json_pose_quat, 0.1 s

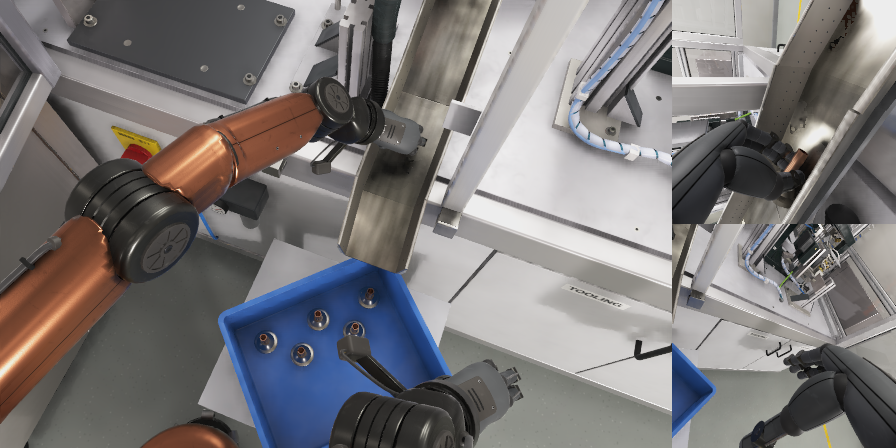R 555 50 1068, 0 0 -100, 100 0 0, 81, tips 13 -10 103, 18 89 104, 3 90 105, -11 90 102. L 714 437 903, 42 41 -81, -71 71 -1, 7, tips 13 -29 105, 19 -49 105, 5 -48 106, -8 -34 50. Camera 407 60 1650, 18 35 -92, 91 -41 2
{"right": {"position": [0.555, 0.050, 1.068], "rotation": [0.000, -0.707, -0.707, 0.000], "gripper": 0.081, "thumb": [0.013, -0.010, 0.103], "index": [0.018, 0.089, 0.104], "middle": [0.003, 0.090, 0.105], "ring": [-0.011, 0.090, 0.102]}, "left": {"position": [0.714, 0.437, 0.903], "rotation": [0.289, -0.366, 0.877, 0.113], "gripper": 0.007, "thumb": [0.013, -0.029, 0.105], "index": [0.019, -0.049, 0.105], "middle": [0.005, -0.048, 0.106], "ring": [-0.008, -0.034, 0.050]}}

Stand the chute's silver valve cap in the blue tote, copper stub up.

{"left": {"position": [0.714, 0.437, 0.904], "rotation": [0.286, -0.367, 0.878, 0.112], "gripper": 0.000, "thumb": [0.013, -0.038, 0.102], "index": [0.019, -0.043, 0.104], "middle": [0.005, -0.043, 0.103], "ring": [-0.009, -0.035, 0.048]}}
